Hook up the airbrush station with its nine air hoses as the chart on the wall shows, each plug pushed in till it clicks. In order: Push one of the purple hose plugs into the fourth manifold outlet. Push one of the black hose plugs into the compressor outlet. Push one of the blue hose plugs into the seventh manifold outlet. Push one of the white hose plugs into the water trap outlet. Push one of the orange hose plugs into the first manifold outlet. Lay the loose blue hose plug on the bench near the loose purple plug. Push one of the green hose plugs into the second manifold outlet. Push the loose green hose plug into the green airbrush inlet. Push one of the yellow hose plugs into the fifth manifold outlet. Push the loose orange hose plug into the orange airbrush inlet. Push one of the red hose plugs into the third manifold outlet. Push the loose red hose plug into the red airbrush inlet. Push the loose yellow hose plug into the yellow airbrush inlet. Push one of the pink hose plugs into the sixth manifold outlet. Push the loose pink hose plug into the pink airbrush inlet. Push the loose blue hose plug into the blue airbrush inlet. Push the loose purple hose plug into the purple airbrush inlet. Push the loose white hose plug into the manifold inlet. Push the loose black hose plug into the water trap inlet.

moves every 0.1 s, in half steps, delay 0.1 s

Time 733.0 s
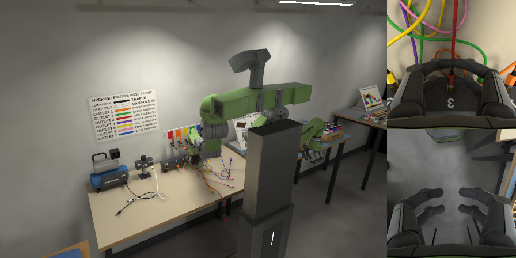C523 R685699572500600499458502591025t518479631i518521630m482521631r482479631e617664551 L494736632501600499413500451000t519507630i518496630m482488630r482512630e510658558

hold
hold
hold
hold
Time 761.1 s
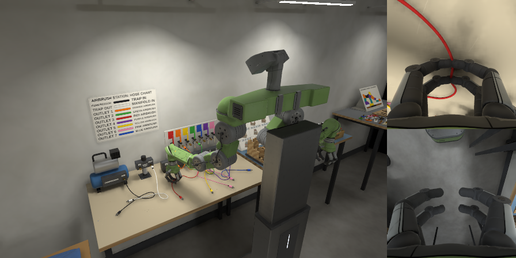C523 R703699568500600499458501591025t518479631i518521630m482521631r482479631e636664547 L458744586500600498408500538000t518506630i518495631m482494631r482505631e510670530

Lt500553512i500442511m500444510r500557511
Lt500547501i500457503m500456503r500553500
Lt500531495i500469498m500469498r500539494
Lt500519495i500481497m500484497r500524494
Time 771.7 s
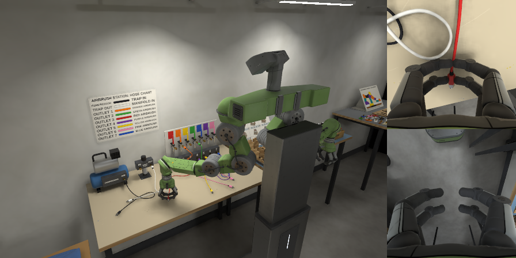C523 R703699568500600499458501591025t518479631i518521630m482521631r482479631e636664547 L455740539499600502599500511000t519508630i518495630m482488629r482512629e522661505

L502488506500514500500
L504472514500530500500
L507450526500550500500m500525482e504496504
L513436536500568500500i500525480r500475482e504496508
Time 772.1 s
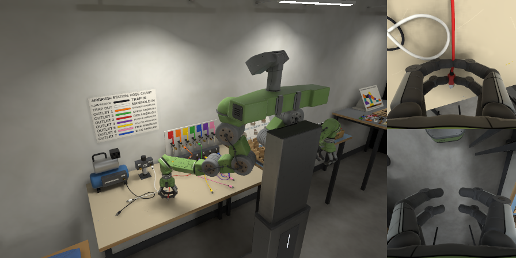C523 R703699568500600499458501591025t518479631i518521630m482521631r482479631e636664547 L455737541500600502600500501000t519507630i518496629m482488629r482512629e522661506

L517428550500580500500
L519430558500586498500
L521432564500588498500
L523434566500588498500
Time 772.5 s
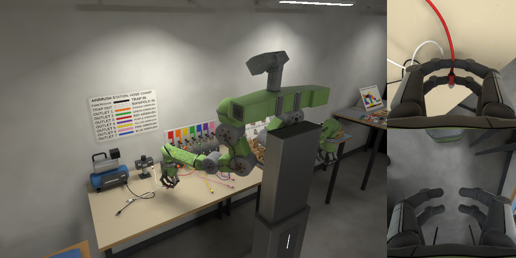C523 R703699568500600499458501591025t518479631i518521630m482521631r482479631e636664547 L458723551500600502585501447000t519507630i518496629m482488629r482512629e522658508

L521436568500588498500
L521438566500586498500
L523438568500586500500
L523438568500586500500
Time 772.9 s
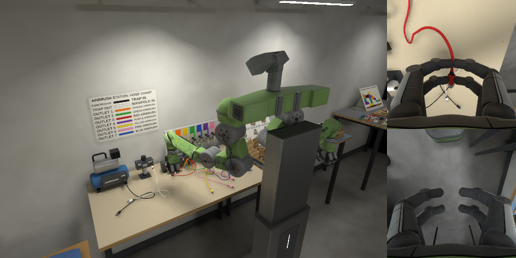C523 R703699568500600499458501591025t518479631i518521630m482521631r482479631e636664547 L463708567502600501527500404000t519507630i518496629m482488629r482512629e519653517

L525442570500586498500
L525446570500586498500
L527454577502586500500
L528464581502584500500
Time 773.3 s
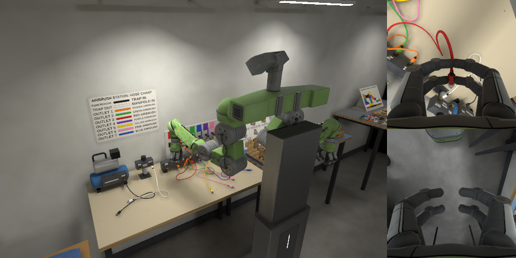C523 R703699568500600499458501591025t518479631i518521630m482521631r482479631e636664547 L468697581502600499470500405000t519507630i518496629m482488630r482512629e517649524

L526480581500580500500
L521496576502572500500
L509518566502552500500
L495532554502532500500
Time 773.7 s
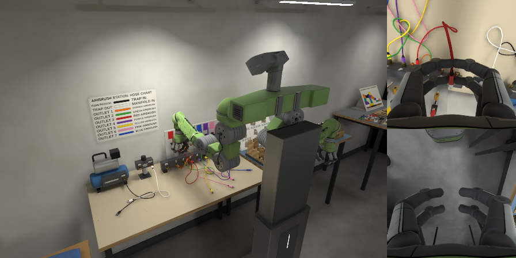C523 R703699568500600499458501591025t518479631i518521630m482521631r482479631e636664547 L473692599501600498421500438000t519507630i518496629m482488630r482512629e515646536

L485536542502514500500
L481532532
L486522522t499483487
L490512512
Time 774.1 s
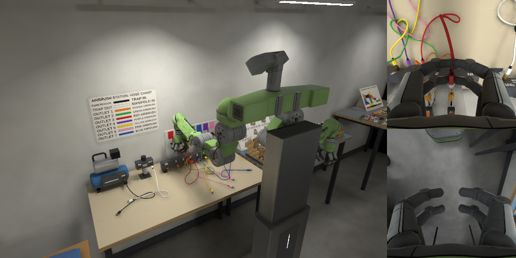C523 R703699568500600499458501591025t518479631i518521630m482521631r482479631e636664547 L471699610502600498413500452000t519507630i518496629m482488630r482512629e511647545

L494504504
hold
hold
hold
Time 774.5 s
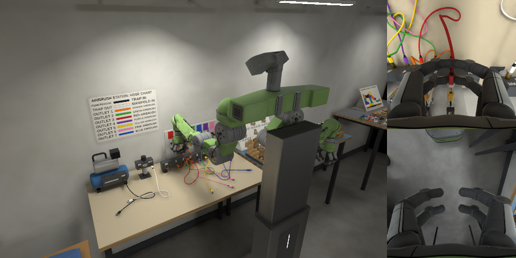C523 R703699568500600499458501591025t518479631i518521630m482521631r482479631e636664547 L470701612501600498413500451000t518507630i518496630m482488630r482512629e510647547

hold
L500500496
hold
hold
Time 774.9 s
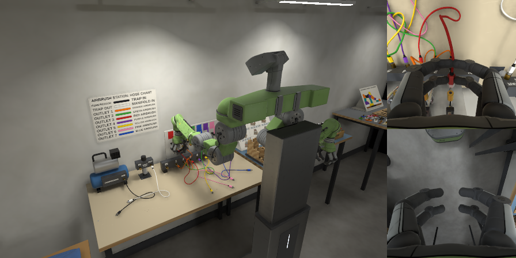C523 R703699568500600499458501591025t518479631i518521630m482521631r482479631e636664547 L470701611501600499413500451000t518507630i518496630m482488630r482512629e510647546

L502498496
hold
hold
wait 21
L494496508
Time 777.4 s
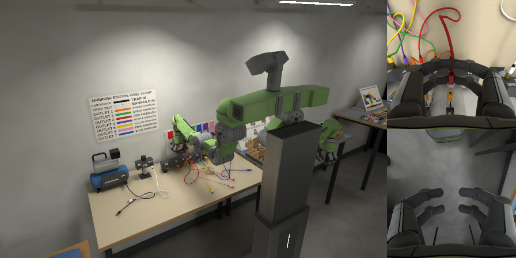C523 R703699568500600499458501591025t518479631i518521630m482521631r482479631e636664547 L470701611501600499413500451000t518507630i518496630m482488630r482512629e510647546

L490494518
L490494518
L492498514
L492498512
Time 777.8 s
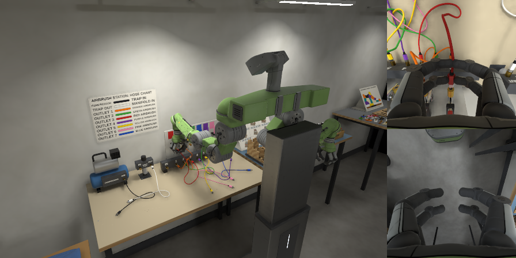C523 R703699568500600499458501591025t518479631i518521630m482521631r482479631e636664547 L468700614502600498413501451000t518507630i518496630m482488630r482512629e508645549

L492496510
L492498512
L490498516
L490498518
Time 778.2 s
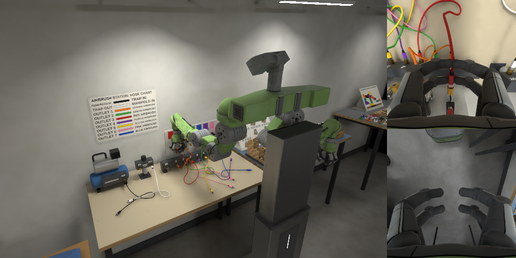C523 R704699568500600499458501591025t518479631i518521630m482521631r482479631e636664547 L467700616501600498413500451000t518507630i518496630m482488630r482512629e507643552

L490498516
hold
hold
hold
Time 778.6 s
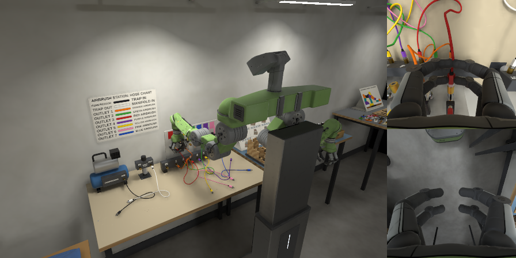C523 R704699567500600499458501591025t518479631i518521630m482521631r482479631e636664547 L467701617501600498413500451000t518507630i518496630m482488630r482512629e506643553

L496496508
L498496502
L500496496
L504496492
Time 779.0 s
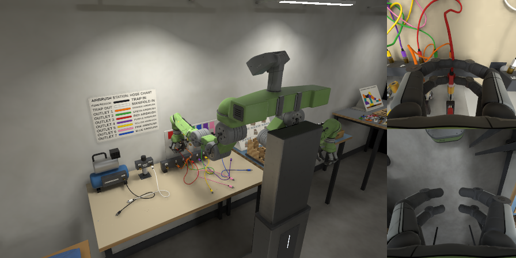C523 R704699568500600499458501591025t518479631i518521630m482521631r482479631e636664547 L467701617501600499413500451000t518507630i518496630m482488630r482512629e507643552

L504496492
hold
hold
Lt501486490i500522483m500523484r500477485
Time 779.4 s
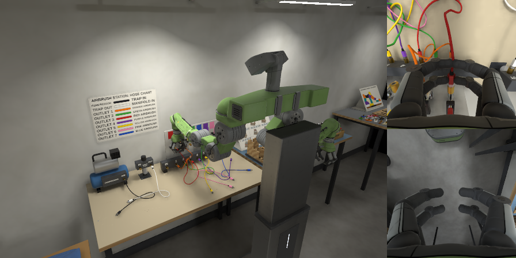C523 R703699569500600499458502591025t518479631i518521630m482521631r482479631e636664547 L467701617501600499413500451000t518507630i518496630m482488630r482512629e507644551

Lt500496495i500508492m500512492r500488493
Lt500509501i500491499m500497499r500503499
Lt500513501i500484501m500491501r500508501
Lt500514501i500483501m500490501r500509501
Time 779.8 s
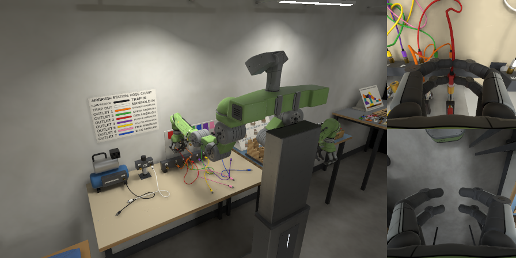C523 R703699568500600499458501591025t518479631i518521630m482521631r482479631e636664547 L467700617501600499413501451000t518509629i518494629m482488630r482513629e507644551

Lt500508500
Lt500502500i500496501m500497501r500503501
hold
L500500500i500501500m500501500
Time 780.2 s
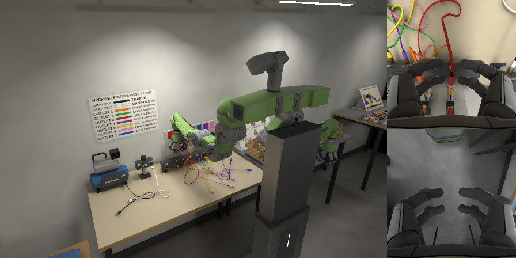C523 R704699568500600499458501591025t518479631i518521630m482521631r482479631e636664547 L467700616501600499413500451027t518522630i518478630m482479631r482521630e507644551

hold
L500498498
L500498498
L500496498
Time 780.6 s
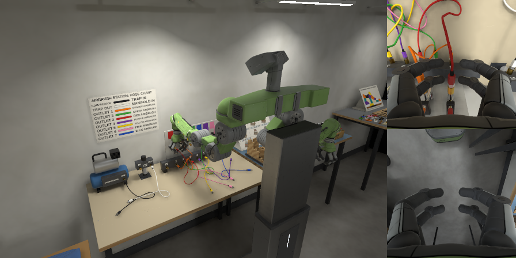C523 R703699568500600499458501591025t518479631i518521630m482521631r482479631e636664547 L467700616501600499413500451026t518521631i518479630m482479631r482521631e507644551

L500492498
L502482494
L508470486
L517462470500494500500
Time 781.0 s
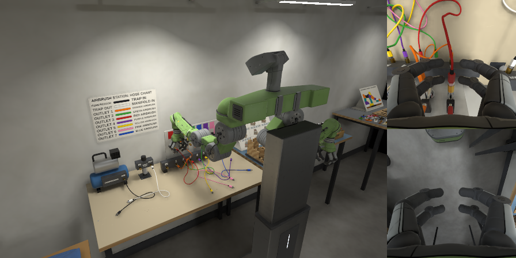C523 R703699568500600499458501591025t518479631i518521630m482521631r482479631e636664547 L467699616501600499413500451025t518521631i518479630m482480631r482521631e507643551

L525460454500484500500
L537474443500462500500
L547494437498436498500
L559514437498418498500
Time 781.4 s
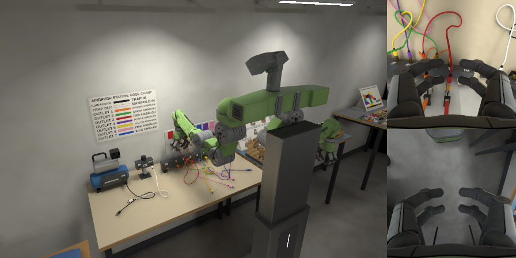C523 R703699568500600499458501591025t518479631i518521630m482521631r482479631e636664547 L472692608500600500421500439025t518521631i518479630m482480631r482521631e513643543

L567530441498408498500e549522439
L571540445498404498500
L571544449498402498500
L571550449498400498500
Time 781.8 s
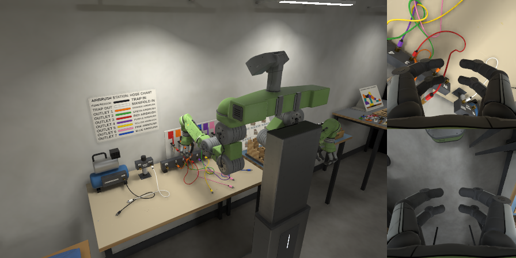C523 R703699568500600499458501591025t518479631i518521630m482521631r482479631e636664547 L488698594501600501483501401025t518521631i518479630m482480631r482521631e526648525

L567556449500402498500
L563560451500404498500
L561564455500402498500
L559566455498402498500
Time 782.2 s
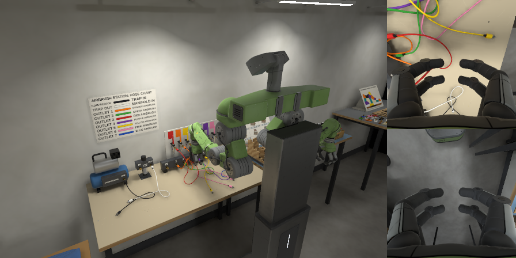C523 R703699568500600499458501591025t518479631i518521630m482521631r482479631e636664547 L501708585501600502546501411025t518521631i518479630m482480631r482521631e533654515

L557564453500404498500
L557562449500404500500
L557558445500404500500
L551552447500412498500
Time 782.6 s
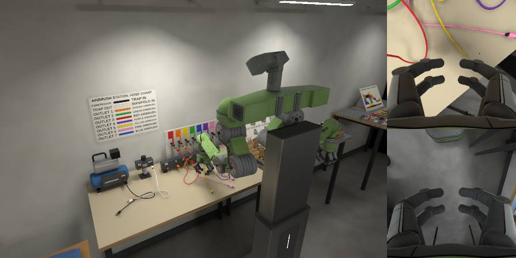C523 R703699568500600499458501591025t518479631i518521630m482521631r482479631e636664547 L514723576500600502594501465025t518521631i518479630m482480631r482521631e539658503

L541552451500426498500
L527546465500448500500
L512534480500474500500
L504520494500492500500
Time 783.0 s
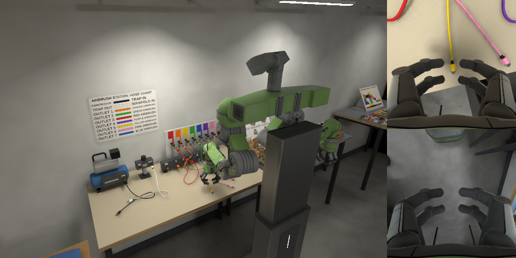C523 R704699568500600499458501591025t518479631i518521630m482521631r482479631e636664547 L523734565499600501598501521025t518521631i518479630m482480631r482521631e542660492

L502510498500498500500
hold
hold
hold
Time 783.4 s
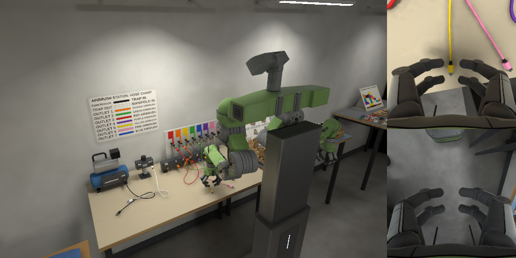C523 R703699568500600499458501591025t518479631i518521630m482521631r482479631e636664547 L523736565499600501597501523025t518521631i518479630m482480631r482521631e543660492

L498508500500498498500
L496520502500496498500
L496532502500494500500
L496538500500494500500
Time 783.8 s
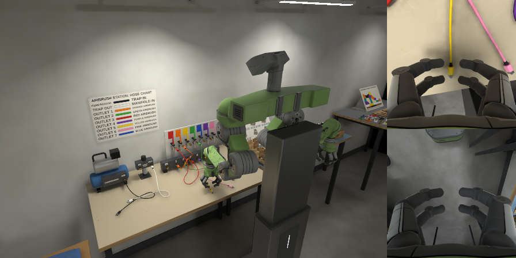C523 R704699568500600499458501591025t518479631i518521630m482521631r482479631e636664547 L523739565500600501597500525025t518521631i518479630m482480631r482521631e542661492

L498536500
L500530500t500497500i500503500m500503500r500497500
L500520498t500495500i500505500m500505500r500495500
L500512498m500505500r500495500
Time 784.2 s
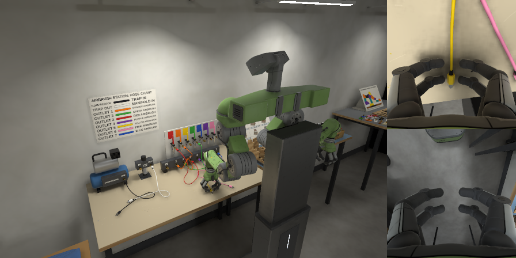C523 R703699568500600499458501591025t518479631i518521630m482521631r482479631e636664547 L523747566500600501596500527023t518519631i518480630m482481631r482520631e542664494

Lt500496500i500505500m500505500r500495500
Li500505500m500505500r500495500
Lt500498500i500505500m500505500r500495500
Lt500497500i500505500m500501500r500499500
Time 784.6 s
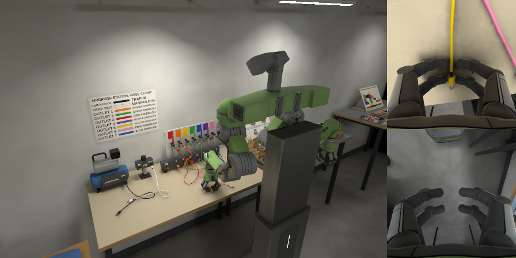C523 R704699568500600499458501591025t518479631i518521630m482521631r482479631e636664547 L523747565500600501596500527012t518515631i518486630m482486631r482515631e542664494

Lt500496500i500505500
Lt500496500i500505500m500500499r500500499
Lt500496500i500505500
Lt500496500i500505500
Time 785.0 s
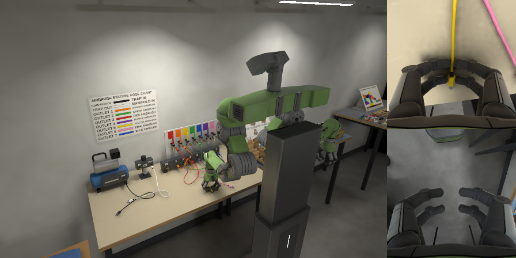C523 R704699568500600499458501591025t518479631i518521630m482521631r482479631e636664547 L523747565500600501596500527003t518511631i518492631m482486631r482515631e542664494

Lt500496500i500505500
Lt500496500i500506500
L500500498t500497497i500506496m500506497r500494497
L500498498t500490492i500516488m500516491r500484491
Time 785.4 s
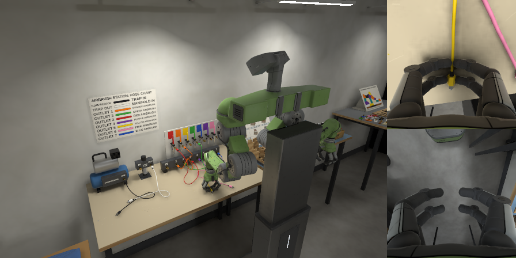C523 R704699568500600499458501591025t518479631i518521630m482521631r482479631e636664547 L523747566499600502596500527000t518509632i518493632m482486630r482515630e542664494

L498494498t500486489i500521483m500521487r500479487
L498488500t500489492i500517488m500515492r500485492
L500480500t500489492m500516491r500484491
L500474498t500488492i500518488m500517490
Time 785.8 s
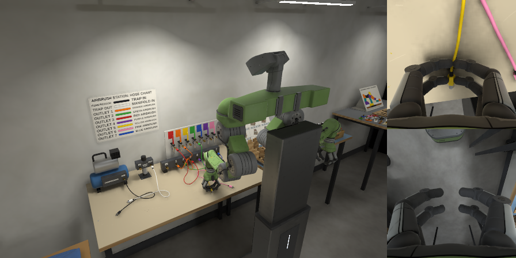C523 R703699568500600499458501591025t518479631i518521630m482521631r482479631e636664547 L523745565500600501596500527000t518509630i518495630m482488629r482512629e542664494

L500472498i500518487m500518490r500483490
L500476500i500519486m500518489r500482489
L500486500t501487491i500520486m500519489r500481489
Lt501486490i500520485m500520487r500481488
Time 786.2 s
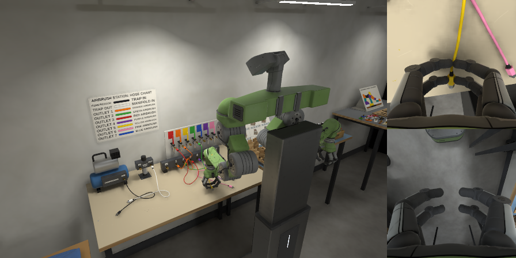C523 R704699568500600499458501591025t518479631i518521630m482521631r482479631e636664547 L523740565500600501596500527000t518509630i518495630m482488630r482512629e542661493

Li500521484r500480487
Lt500485489i500522483m500521486r500479486
Lm500522485
Lt499484489i500523483r500478485
Li500523482m500523484r500477484
Lt500483488i500524481m500524484
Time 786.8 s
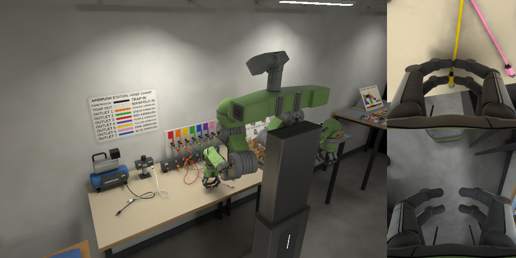C523 R703699568500600499458501591025t518479631i518521630m482521631r482479631e636664547 L523740565500600501596500527000t519508630i518495630m482488630r482512630e542661493

Lt500483487i500525479m500525483r500476483
Lt500482486i500526478m500526482r500475482
hold
L498492502500508500500m500526481
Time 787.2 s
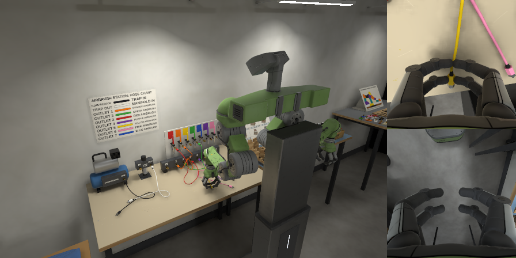C523 R703699568500600499458501591025t518479631i518521630m482521631r482479631e636664547 L523740565500600501596500527000t518508631i518495630m482488630r482512630e542661493

L496482506500520500500e500508502
L492464516500540500500
L490446524500562500500
L487438532500576500500
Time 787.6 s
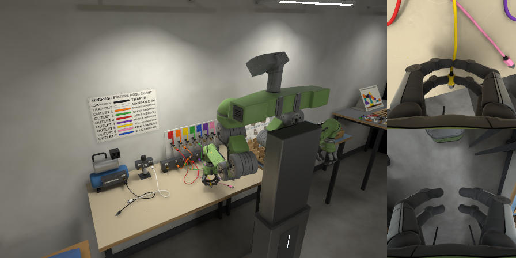C523 R703699568500600499458501591025t518479631i518521630m482521631r482479631e636664547 L522734568500600501600500505000t518508631i518495630m482488630r482512630e542662494

L485440538500580500500
L483442544500582500500
L481442548500584500500
L479444548498584500500
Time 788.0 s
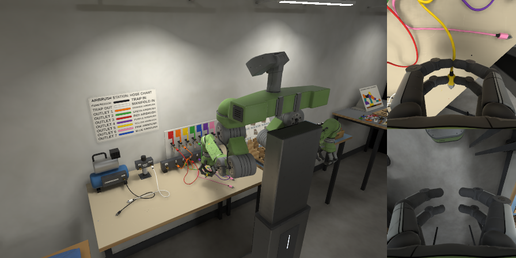C523 R703699568500600499458501591025t518479631i518521630m482521631r482479631e636664547 L519721577500600502585501447000t518508631i518495630m482488630r482512630e540660501

L479444548498582500500
L479444550500582498500t501481485
L479444550500582498500
L479444550500582500500
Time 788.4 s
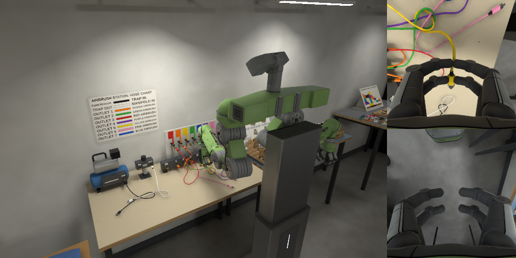C523 R703699568500600499458501591025t518479631i518521630m482521631r482479631e636664547 L514709588502600500537500407000t518509631i518495630m482488630r482512630e536657513

L479446550500582500500
L477450554502582500500
L477454556502584500500
L475460558502584500500
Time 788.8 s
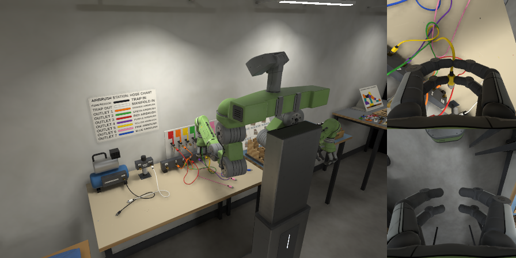C523 R703699568500600499458501591025t518479631i518521630m482521631r482479631e636664547 L509698599502600499476500403000t518508631i518495631m482488630r482512630e532653526

L473466561502582500500
L473478561502578500500r500474482
L475492560502570502500
L475512554502552502500
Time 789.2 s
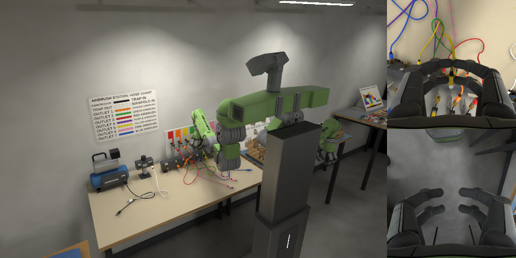C523 R703699568500600499458501591025t518479631i518521630m482521631r482479631e636664547 L504692613502600498425500434000t518508631i518495631m482488630r482512630e527649541

L475528546502532500500
L475536540502514500500r500474481
L477534534
L484524524504500502500
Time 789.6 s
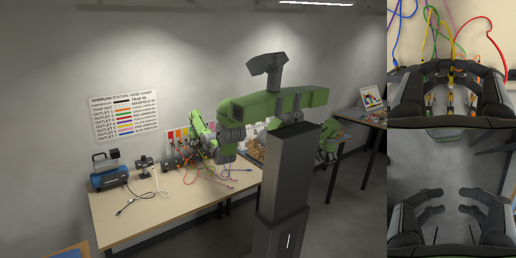C523 R703699568500600499458501591025t518479631i518521630m482521631r482479631e636664547 L498698624502600497413500451000t518508631i518495631m482488630r482512630e523649552

L490514514
Le498512508
L498502498
L500500498
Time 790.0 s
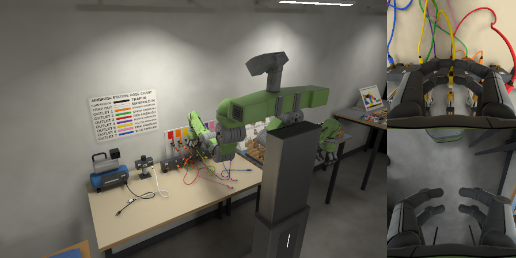C523 R703699568500600499458501591025t518479631i518521630m482521631r482479631e636664547 L497701627501600498413500451000t518508631i518495631m482488630r482512630e521650555

hold
Le500488500
L496496502
L492496510
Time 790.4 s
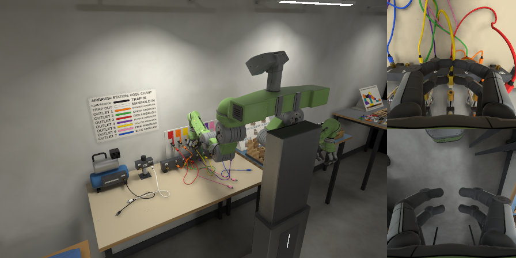C523 R703699568500600499458501591025t518479631i518521630m482521631r482479631e636664547 L496701627501600499413500451000t518508631i518495631m482488630r482512630e521649555

L492496514
L492496512
L492498510
L492496510
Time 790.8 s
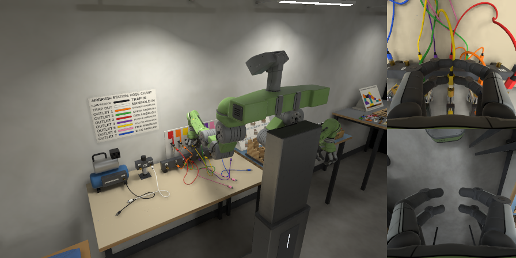C523 R703699568500600499458501591025t518479631i518521630m482521631r482479631e636664547 L495701630501600498413500451000t518508631i518495631m482488630r482512630e520646557

L492496512
L490496516
L488496516
L490496514
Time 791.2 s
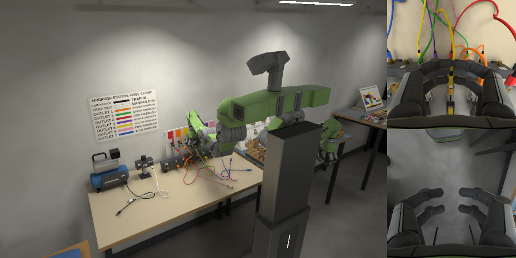C523 R704699568500600499458501591025t518479631i518521630m482521631r482479631e636664547 L494701632501600498413500451000t518508631i518495631m482488630r482512630e519644560

L490496514
hold
hold
hold
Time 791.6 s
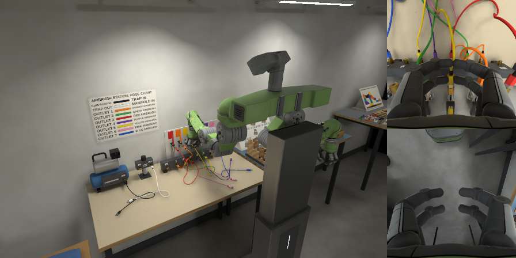C523 R704699567500600499458501591025t518479631i518521630m482521631r482479631e636664547 L494701632501600498413500451000t518508631i518495631m482488630r482512630e519644561

hold
hold
hold
L494496506
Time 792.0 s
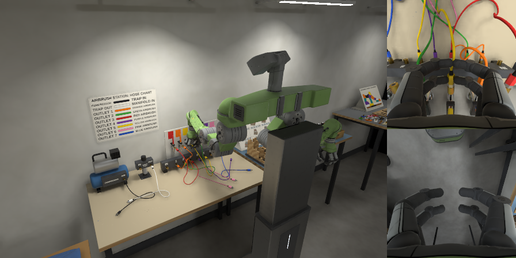C523 R704699567500600499458501591025t518479631i518521630m482521631r482479631e636664547 L494701632501600499413500451000t518508631i518495631m482488630r482512630e519644561

L498496500
L502496494
L504496490
L504496490
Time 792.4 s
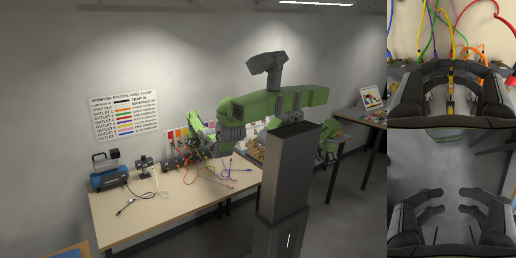C523 R703699569500600498458502591025t518479631i518521630m482521631r482479631e636664547 L494701632501600499413500451000t518508631i518495631m482488630r482512630e519645559

hold
hold
hold
L502496494
